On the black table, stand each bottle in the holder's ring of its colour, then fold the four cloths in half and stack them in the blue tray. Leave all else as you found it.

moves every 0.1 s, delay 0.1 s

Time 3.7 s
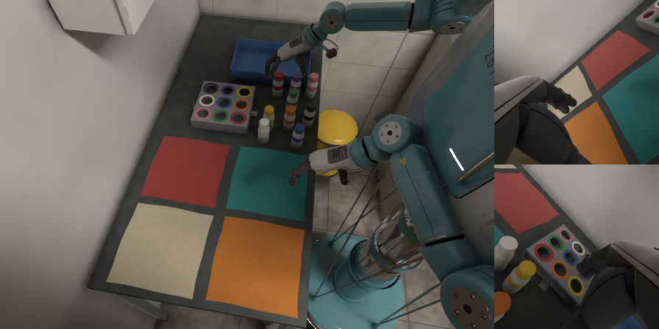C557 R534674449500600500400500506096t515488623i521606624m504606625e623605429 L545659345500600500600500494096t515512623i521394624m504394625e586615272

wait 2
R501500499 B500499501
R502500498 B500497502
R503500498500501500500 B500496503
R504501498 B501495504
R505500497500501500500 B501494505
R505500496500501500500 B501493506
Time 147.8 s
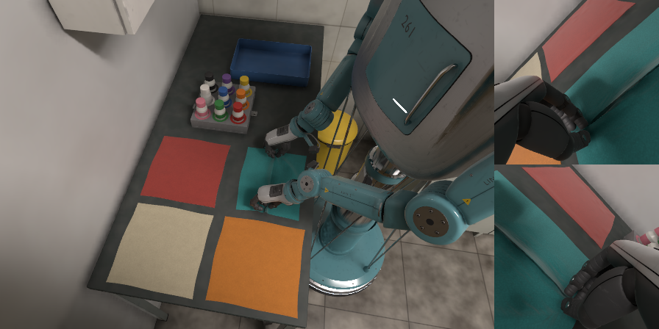C557 R526717402500600500401500513000t516540622i521555624m504553624e591631448 L519717355500600500599500487007t516456622i521440624m504429624e588628311

Rm500493497 L501502500i499511496m500503499
Ri500491496 Lt502487494i499512496m500503499
hold
Rt501514495
hold
hold
Rt501515494 L500501499
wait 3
R502500501 L500499500
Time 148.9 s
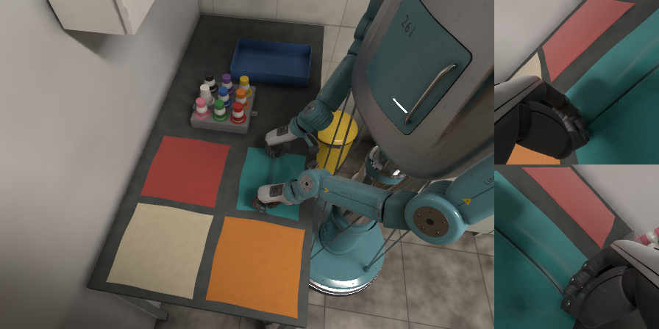C557 R526717402500600500401500513000t517540622i521554624m504552624e591631448 L519717355500600500599500487003t515455622i520440625m504434623e588628311

R502497501 L500496500
R501493501i499490496 L500491500
R500488500 L499488500
R500486500 L499486500
R500486500 L500486500
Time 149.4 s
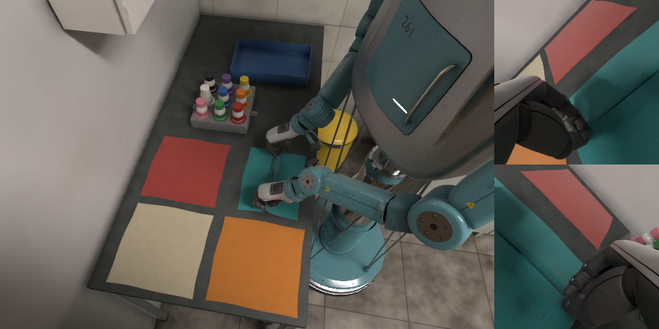C557 R526713402500600500401500513000t517540622i521554624m504550624e592631449 L519713355500600500599500487002t515454622i520440625m504434623e589628309

R500486500 L500486500
R499487500 L500487500
R499490500m500494498 L500489500
R500493500 L500492501
R500496500
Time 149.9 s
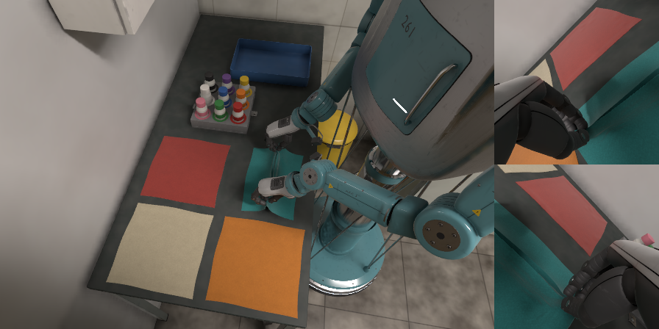C557 R526707402500600500401500513000t517540623i521554624m504550624e593630452 L519706355500600500599500487002t515454622i520440625m504434623e591628305

Rt501516494
Ri499490496
hold
Ri499489496m501494497
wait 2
Rt501517493
hold
R500499500i498489495 L500498500
R500496500 L500496500
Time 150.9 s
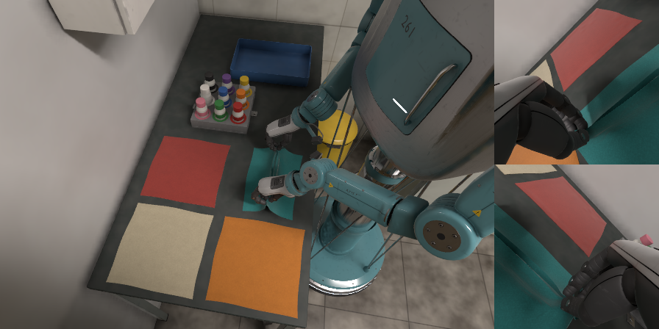C557 R526706402500600500401500513000t517540623i522553624m503549624e594630452 L519706355500600500599500487002t515454622i520440625m504434623e591628304

R500493500 L500494499
R500491500 L500491499
R500488500 L500487499
R500484500 L500484500
R500481501 L500481500
